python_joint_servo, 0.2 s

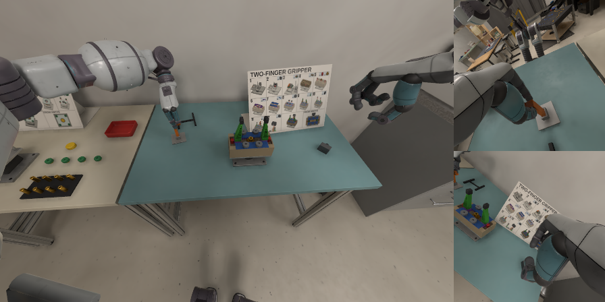R joints 124 77 -84 125 84 -67 25, 614 -298 300, 0 0 -100, 90 43 0, 13, tips 24 34 133, 26 82 135, 9 54 93. L joints 114 50 -100 75 126 -101 -122, 691 351 103, -5 -3 -100, 84 54 -5, 7, tips 21 -37 154, 24 -74 156, 9 -55 93. Torso joints 458. Base. Head 11 51. Camera 202 14 561, 62 12 -77, 18 -98 0
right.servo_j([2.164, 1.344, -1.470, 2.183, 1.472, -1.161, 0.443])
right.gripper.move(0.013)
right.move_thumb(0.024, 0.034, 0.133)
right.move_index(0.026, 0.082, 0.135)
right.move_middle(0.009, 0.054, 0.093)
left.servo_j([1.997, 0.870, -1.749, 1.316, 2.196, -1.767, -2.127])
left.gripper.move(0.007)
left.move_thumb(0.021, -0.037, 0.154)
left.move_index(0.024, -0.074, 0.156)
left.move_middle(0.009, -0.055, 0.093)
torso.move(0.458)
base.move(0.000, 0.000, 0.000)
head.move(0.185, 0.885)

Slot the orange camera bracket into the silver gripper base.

right.gripper.move(0.014)
right.move_index(0.025, 0.082, 0.135)
left.servo_j([2.001, 0.872, -1.746, 1.319, 2.197, -1.772, -2.123])
left.gripper.move(0.000)
left.move_thumb(0.022, -0.049, 0.150)
left.move_index(0.026, -0.062, 0.151)
left.move_middle(0.009, -0.055, 0.089)
